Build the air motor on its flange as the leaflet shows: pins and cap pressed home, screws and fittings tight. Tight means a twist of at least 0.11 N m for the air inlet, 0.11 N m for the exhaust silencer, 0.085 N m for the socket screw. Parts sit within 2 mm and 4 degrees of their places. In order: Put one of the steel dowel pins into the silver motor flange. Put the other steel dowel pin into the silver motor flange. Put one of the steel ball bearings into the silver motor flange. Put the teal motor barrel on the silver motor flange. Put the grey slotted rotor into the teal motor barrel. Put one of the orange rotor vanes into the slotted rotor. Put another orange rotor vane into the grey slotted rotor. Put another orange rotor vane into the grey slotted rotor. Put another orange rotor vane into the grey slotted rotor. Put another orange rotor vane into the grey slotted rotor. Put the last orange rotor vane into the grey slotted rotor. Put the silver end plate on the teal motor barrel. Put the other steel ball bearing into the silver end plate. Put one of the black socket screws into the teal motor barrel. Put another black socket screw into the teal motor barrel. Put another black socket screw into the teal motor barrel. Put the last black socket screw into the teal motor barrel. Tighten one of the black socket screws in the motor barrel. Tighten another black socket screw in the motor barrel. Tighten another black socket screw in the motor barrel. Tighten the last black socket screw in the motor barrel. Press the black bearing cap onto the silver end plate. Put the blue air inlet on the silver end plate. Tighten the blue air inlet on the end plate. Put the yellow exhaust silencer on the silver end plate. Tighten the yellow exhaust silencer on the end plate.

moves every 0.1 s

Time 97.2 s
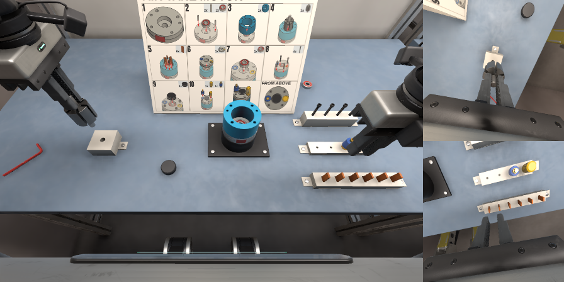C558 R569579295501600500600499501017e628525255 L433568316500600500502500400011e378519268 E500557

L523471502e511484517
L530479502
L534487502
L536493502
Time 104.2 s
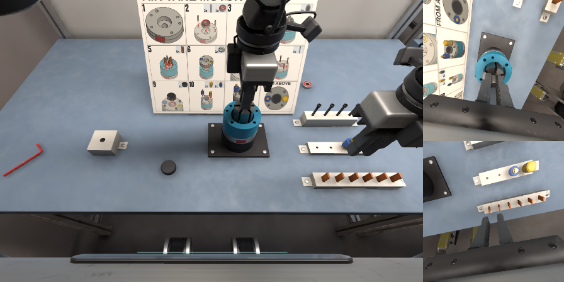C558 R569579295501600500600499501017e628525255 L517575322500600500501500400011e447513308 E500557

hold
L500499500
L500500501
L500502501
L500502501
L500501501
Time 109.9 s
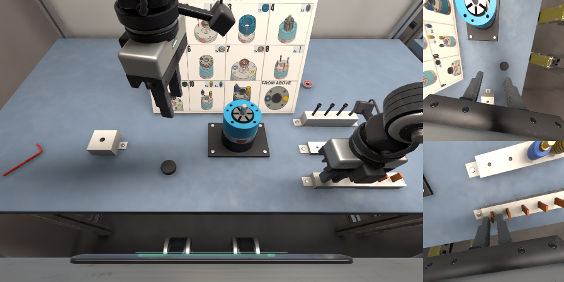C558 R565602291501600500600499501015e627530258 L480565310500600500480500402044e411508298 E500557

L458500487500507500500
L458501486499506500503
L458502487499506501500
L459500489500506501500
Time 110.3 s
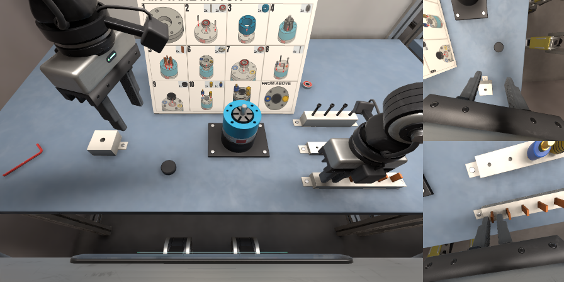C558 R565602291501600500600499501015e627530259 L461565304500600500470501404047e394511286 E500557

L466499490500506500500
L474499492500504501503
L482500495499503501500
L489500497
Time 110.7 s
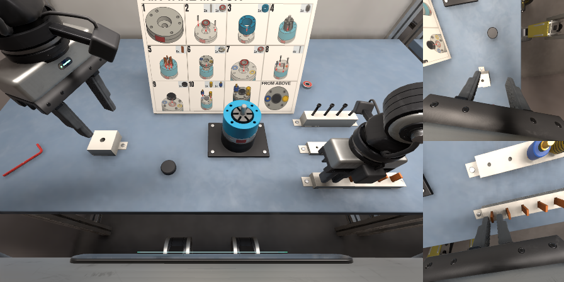C558 R565602291501600500600499501015e627530259 L451565301500600500465500406050e384515276 E500557

L495500498
L498500500
hold
hold
R499500501500500500494
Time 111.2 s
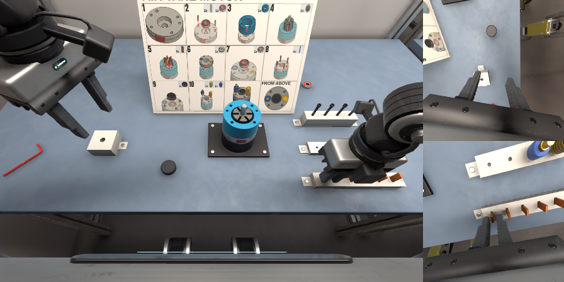C558 R565602291501600500600499501015e627530259 L450565301500600500465500406050e383515275 E500557

R499499501500500500485
R499499501
hold
hold
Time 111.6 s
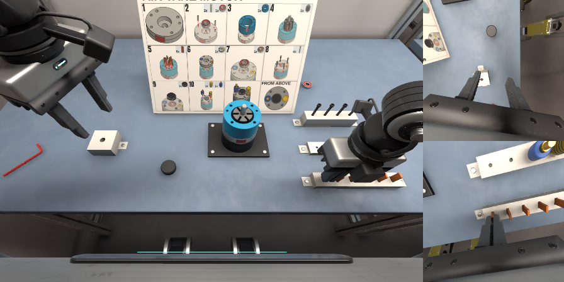C558 R565602291501600500600499501003e627530259 L450565301500600500465500406050e383515275 E500557

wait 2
R500497500
R500493499
R500487499
R500482500
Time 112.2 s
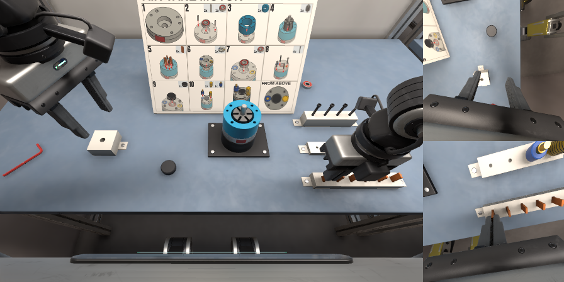C558 R565599291501600500600499501003e627529258 L450565301500600500465500406050e383515275 E500557

R500474500
R499467500
R497464501500499500500
R494463504500498500500
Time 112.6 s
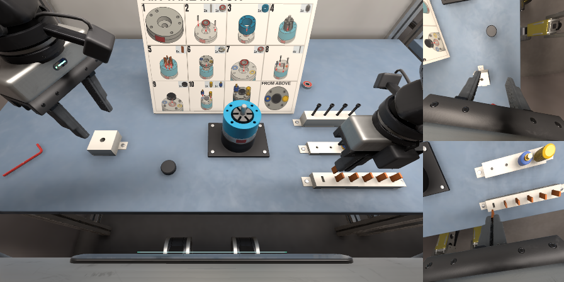C558 R564585291500600500600500502003e628526257 L450565301500600500465500406050e383515275 E500557

R487466509499495500500
R479471513499493500500
R472479518500491500500e482483539
R467486521500489500500
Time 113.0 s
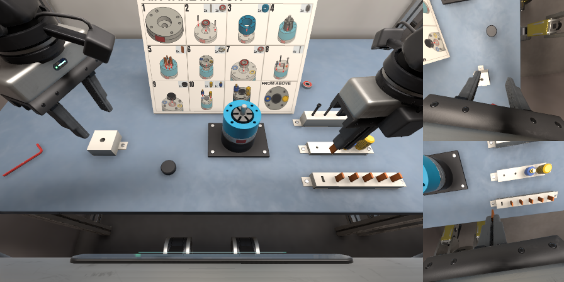C558 R556572297501600500599499512003e622520270 L450565301500600500465500406050e383515275 E500557

R465491521500488501500
R464493520500488501500
R465494521500489500500
R465495522500489500500e469491531
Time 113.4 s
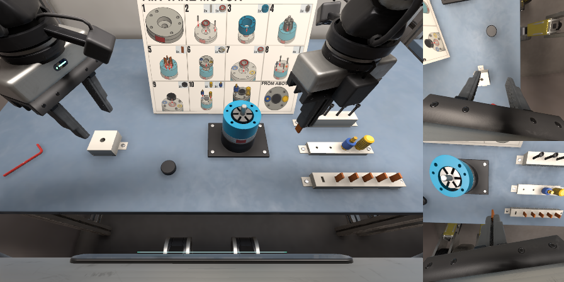C558 R540569306501600499596500529003e609516287 L450565301500600500465500406050e383515275 E500557

R465497522501488501500
R465497521501488501500
R466499520500489500500
R470502519500491500500
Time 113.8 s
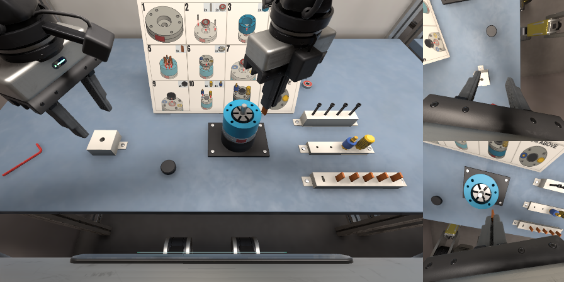C557 R524565317501600499589500546003e594511301 L450562303500600500466500406050e383512276 E500557

R481509512501494501500
R492515505501497501500
R498514501
R500509500
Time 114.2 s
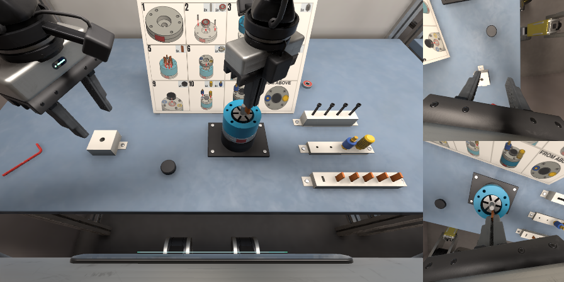C557 R519569320500600500586500552003e589513305 L450562303500600500466500406050e383512276 E500557

hold
R500501500
R500500500
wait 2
R501502499
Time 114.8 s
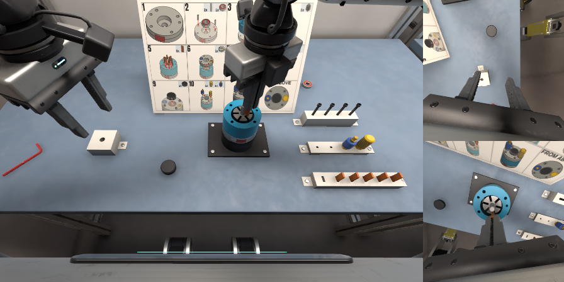C557 R519571320500600500586500551003e589514305 L450562303500600500466500406050e383512276 E500557

R502504498
R502504498
R501504499
hold
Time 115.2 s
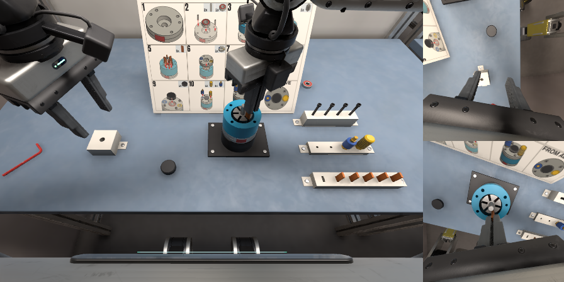C557 R520572319500600500586500551003e590515304 L450562303500600500466500406050e383512276 E500557

hold
hold
R500500501
hold
R499501500
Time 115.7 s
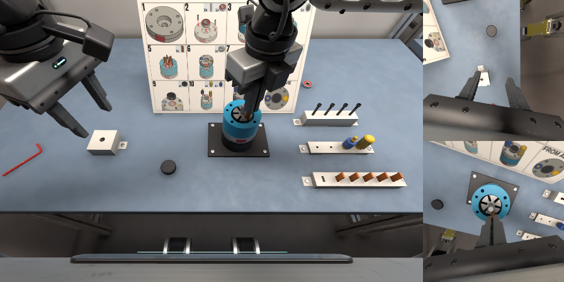C557 R520573320500600500586500551003e590515304 L450562303500600500466500406050e383512276 E500557

hold
R500501500
R501501500
R501501500
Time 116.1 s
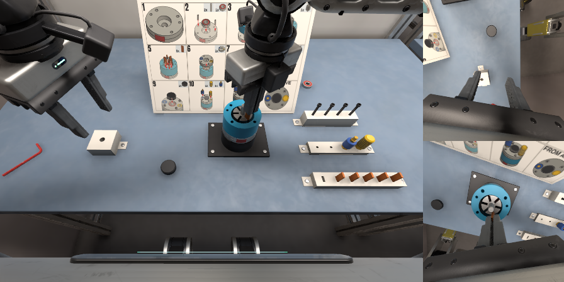C557 R520573320500600500586500551003e590515304 L450562303500600500466500406050e383512276 E500557

R500501500
R500502500
R500503499
R500504499
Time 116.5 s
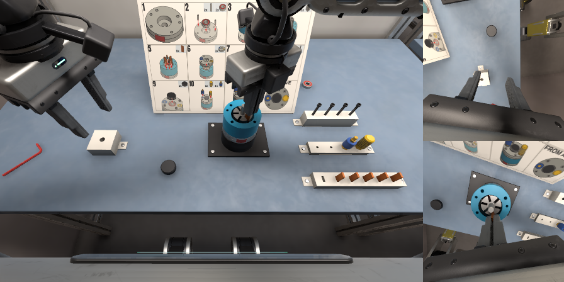C557 R520574319500600500586500551003e590515305 L450562303500600500466500406050e383512276 E500557

R500504500
R500505500
R500505500
R500505500
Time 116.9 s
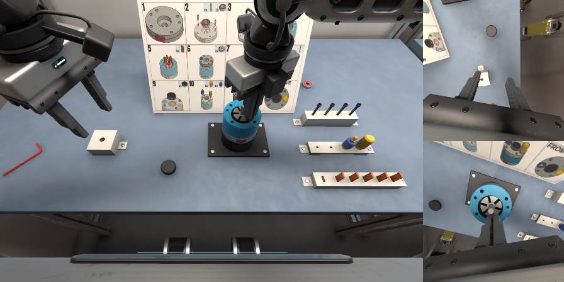C557 R520576319500600500586500551003e590516305 L450562303500600500466500406050e383512276 E500557

R499505501
R499505501
R500505500
R501505499
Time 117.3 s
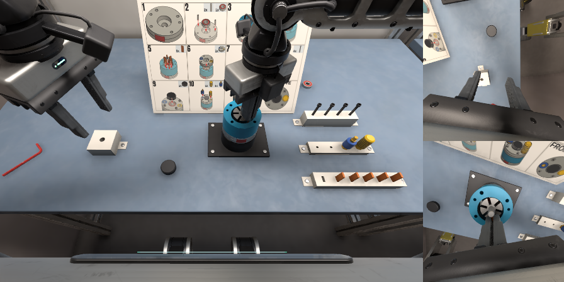C557 R520578320500600500586500552003e590518305 L450562303500600500466500406050e383512276 E500557

R501505500
R500503500
hold
hold
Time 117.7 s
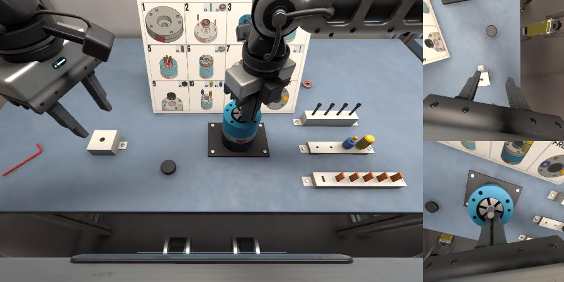C557 R520579319500600500586500551003e590518305 L450562303500600500466500406050e383512276 E500557

R500500500
R500500501500500500514
R500500501500500500508
hold
hold
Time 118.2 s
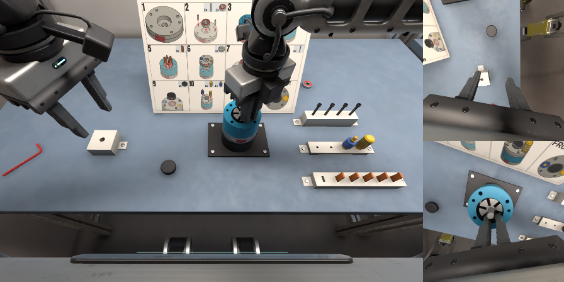C557 R520579320500600500586500551011e590518305 L450562303500600500466500406050e383512276 E500557

hold
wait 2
R500497499
R499492499500500500505
R500484499
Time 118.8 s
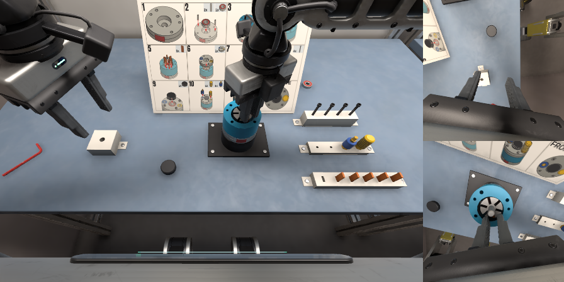C557 R519577319500600500586500551016e590518305 L450562303500600500466500406050e383512276 E500557

R503478498500501500497e503486497
R513480494500503500500
R524486488500506500500
R532495484499509500500
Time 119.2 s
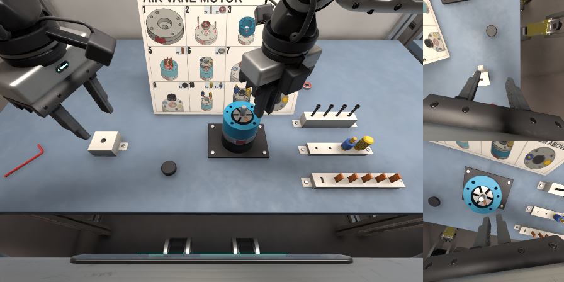C558 R527573314500600500589500545013e596517298 L450566301500600500465500406050e383515275 E500557

R536502483500511500500
R538507481500511500500
R539507479499510499500
R538506480499510499500
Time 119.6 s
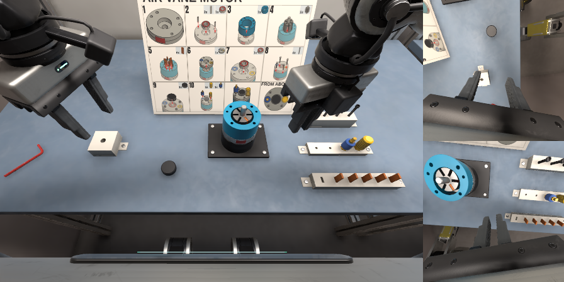C558 R544576305500600500595500530013e611519286 L450566301500600500465500406050e383515275 E500557

R538505481500511500500
R538504481500511500500
R537503481500511500500
R537505481500511499500
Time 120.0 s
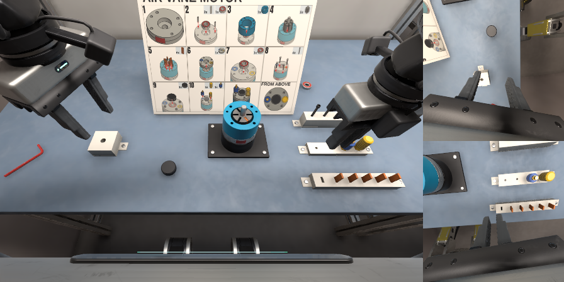C558 R561577297499600500599501513013e624523267 L450566301500600500465500406050e383515275 E500557

R536509481499510499500
R530519485499508500500
R523529490500506500500
R513535494500504499500
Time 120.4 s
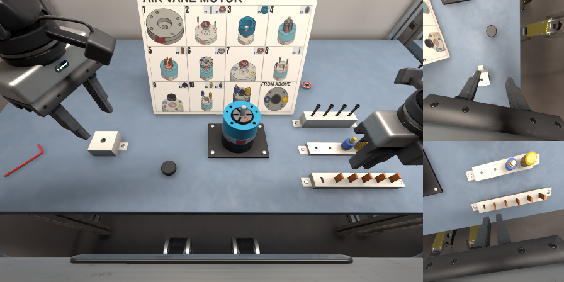C558 R573587291500600500600500502013e630528248 L450566301500600500465500406050e383515275 E500557

R505537497
R501533500
R500526501
R499517500
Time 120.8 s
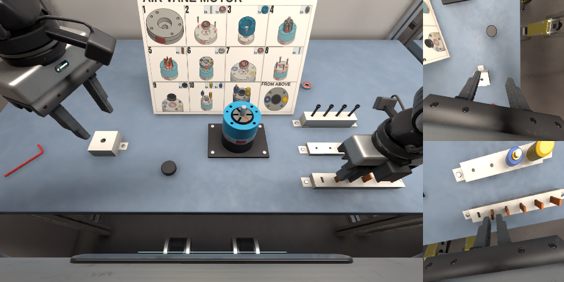C558 R573601291500600499600500501013e630530249 L450566301500600500465500406050e383515275 E500557

R499510500
R500504500
hold
hold
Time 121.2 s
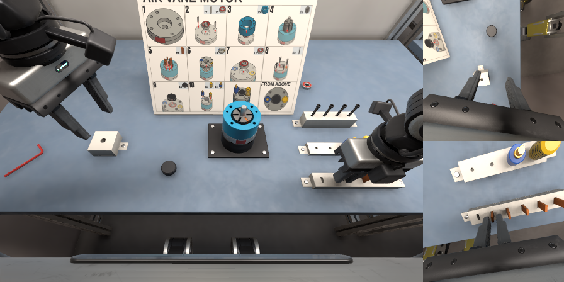C558 R573602291500600500600500501013e629530250 L450566301500600500465500406050e383515275 E500557

R500501500500500501496
R500502501500500501487
hold
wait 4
R500499500
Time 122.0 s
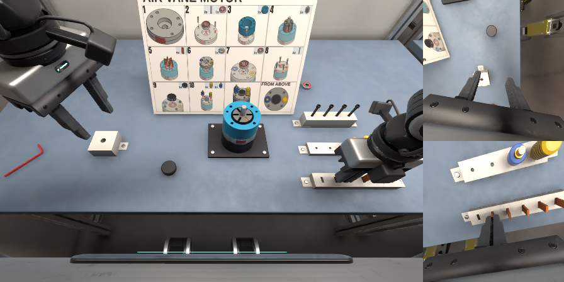C557 R573602291499600500600501501003e630530249 L450566301500600500465500406050e383515275 E500557

R500495501
R500488501
R500481500
R500474499
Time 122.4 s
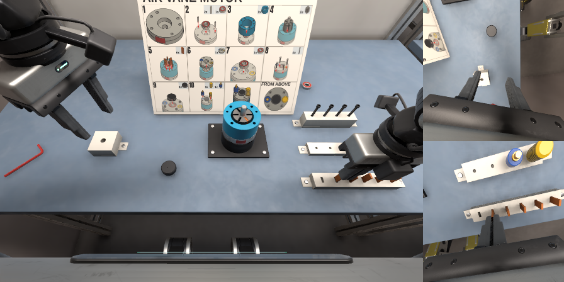C558 R573597291499600500600501501003e630530248 L450566301500600500465500406050e383515275 E500557

R500469499
R499465500
R496463501500501500500
R490463504500503499500
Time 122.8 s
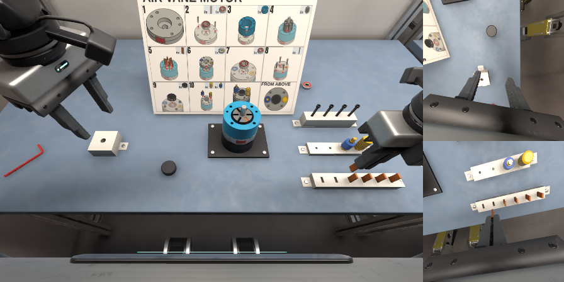C558 R572582291499600500600501500003e630528247 L450566301500600500465500406050e383515275 E500557

R482466508500505499500e494488528
R474473513499507500500
R469480516499508500500
R466487517500509500500e482483544
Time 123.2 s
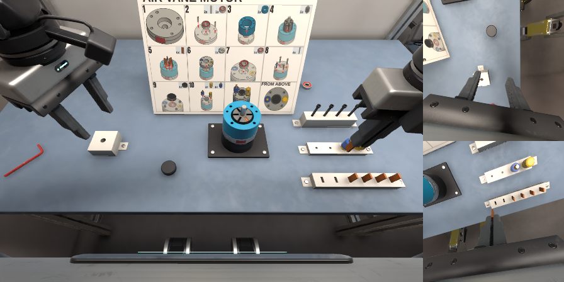C558 R562570296500600500600500491003e625522263 L450566301500600500465500406050e383515275 E500557

R465492517500509501500
R464496517500509501500
R463499517500510500500
R462500517501510500500
